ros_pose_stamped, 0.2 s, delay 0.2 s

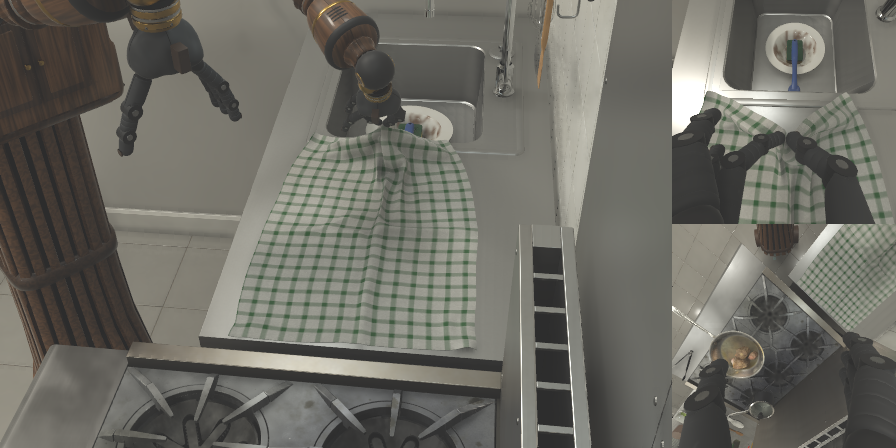R 666 29 583, 0 0 -100, 0 100 0, 126, tips 0 -75 145, 23 74 147, 0 74 147, -23 74 147. L 309 652 138, -38 36 -85, 73 68 -4, 0, tips 0 11 145, 23 -77 145, 0 -6 145, -23 -78 145. Camera 1598 -367 1225, -63 43 -64, 59 80 -4
right_pose: {position: {x: 0.6659, y: 0.0289, z: 0.5827}, orientation: {x: 0.000, y: -1.000, z: 0.000, w: 0.000}}
right_gripper: {position: 0.1261}
right_thumb: {thumb_x: 0.0000, thumb_y: -0.0753, thumb_z: 0.1451}
right_index: {index_x: 0.0230, index_y: 0.0736, index_z: 0.1467}
right_middle: {middle_x: 0.0000, middle_y: 0.0736, middle_z: 0.1467}
right_ring: {ring_x: -0.0230, ring_y: 0.0736, ring_z: 0.1467}
left_pose: {position: {x: 0.3087, y: 0.6518, z: 0.1385}, orientation: {x: -0.388, y: -0.880, z: -0.092, w: 0.257}}
left_gripper: {position: 0.0000}
left_thumb: {thumb_x: 0.0000, thumb_y: 0.0114, thumb_z: 0.1446}
left_index: {index_x: 0.0230, index_y: -0.0769, index_z: 0.1450}
left_middle: {middle_x: 0.0000, middle_y: -0.0063, middle_z: 0.1454}
left_ring: {ring_x: -0.0230, ring_y: -0.0777, ring_z: 0.1449}

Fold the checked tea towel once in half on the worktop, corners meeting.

right_pose: {position: {x: 0.6658, y: 0.0287, z: 0.5827}, orientation: {x: 0.001, y: -1.000, z: 0.000, w: 0.000}}
left_pose: {position: {x: 0.3465, y: 0.6130, z: 0.1941}, orientation: {x: -0.395, y: -0.888, z: -0.088, w: 0.218}}
left_thumb: {thumb_x: 0.0000, thumb_y: 0.0025, thumb_z: 0.1406}
left_index: {index_x: 0.0230, index_y: -0.0775, index_z: 0.1450}
left_middle: {middle_x: 0.0000, middle_y: 0.0057, middle_z: 0.1394}
left_ring: {ring_x: -0.0230, ring_y: -0.0782, ring_z: 0.1452}
